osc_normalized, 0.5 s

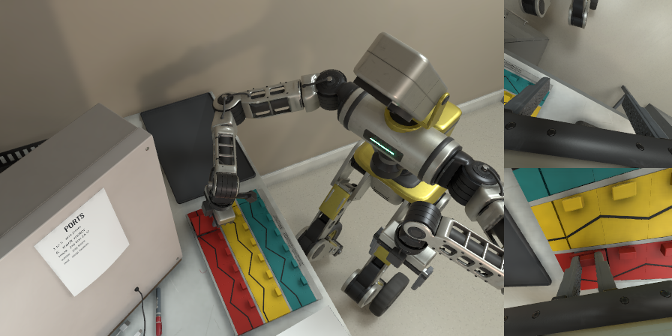R 474 -256 39, 6 -23 -97, 34 92 -19, 21. L 309 209 197, 0 0 -100, 0 100 0, 110. Base. Camera 872 309 1176, -42 -44 -80, -72 69 1

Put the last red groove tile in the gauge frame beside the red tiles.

[0.001, -0.001, -0.041, 0.294, 0.127, -0.005, 1.00, 0.000, 0.000, 0.000, 0.000, 0.000, 0.000, -1.00, 0.000, 0.000, 0.000]
